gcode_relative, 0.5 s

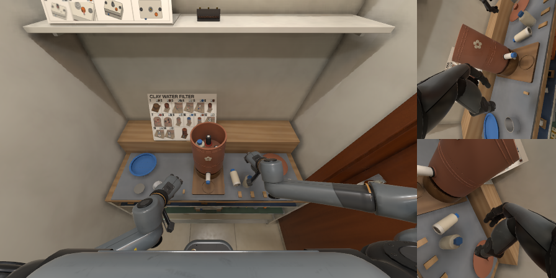R 477 -229 238, 12 -29 -95, 94 35 1, 61, tips 17 8 124, 27 85 125, 6 86 125, -13 40 67. L 365 164 253, 34 30 -89, -81 58 -11, 20, tips 17 -21 124, 26 -72 125, 6 -44 74, -13 -40 66. Base. Head 0 50. Camera 127 0 874, 64 0 -77, 0 -100 0

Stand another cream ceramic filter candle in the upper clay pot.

T1 G91 G1 X-2.7 Y-6.5 Z-78.7 A-4.2 B-1.6 C0.3 S61.7
T2 G91 G1 X0.0 Y0.0 Z0.0 A0.0 B0.0 C0.0 S20.3
